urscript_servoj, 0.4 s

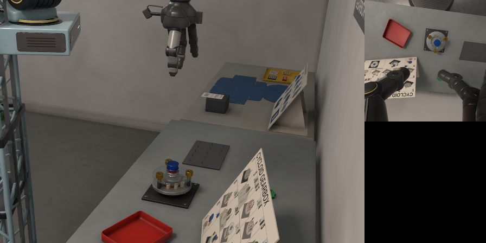R joints 43 18 17 129 -10 33 -89, 485 -222 471, 0 0 -100, 33 94 0, 55, tips 0 -43 176, 30 119 162, 0 35 178, -30 119 162. Torso joints 858. Camera 334 -1448 792, 13 92 -37, 99 -12 5
servoj([0.7472, 0.3175, 0.3003, 2.2592, -0.1722, 0.5834, -1.5522])
rq_move(163)
set_thumb([0.000, -0.043, 0.176])
set_index([0.030, 0.119, 0.162])
set_middle([0.000, 0.035, 0.178])
set_ring([-0.030, 0.119, 0.162])
set_torso([0.858])

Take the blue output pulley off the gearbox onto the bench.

servoj([0.6351, 0.2593, 0.3294, 2.2718, -0.1435, 0.6305, -1.3884])
rq_move(174)
set_thumb([0.000, -0.038, 0.175])
set_index([0.030, 0.123, 0.158])
set_middle([0.000, 0.034, 0.178])
set_ring([-0.030, 0.123, 0.158])
